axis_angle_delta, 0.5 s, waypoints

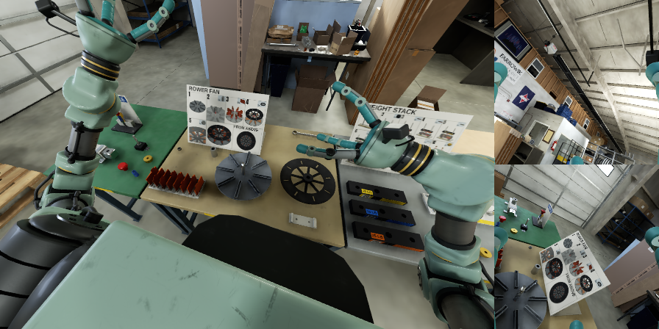R 429 -36 435, 36 93 -7, 93 -35 10, 142, tips 0 -82 147, 71 41 147, -71 41 147. L 449 388 653, 61 -29 74, -78 -3 63, 142, tips 0 82 147, 71 -41 147, -71 -41 147. Base. Head 19 52. Camera 95 26 678, 57 20 -79, 33 -94 0

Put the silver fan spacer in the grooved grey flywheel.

right position: 0.0 0.0 0.0; rotation: 0.75 -0.67 0.02 0.1
left position: 7.7 12.3 -13.6; rotation: -0.87 0.40 0.30 41.6
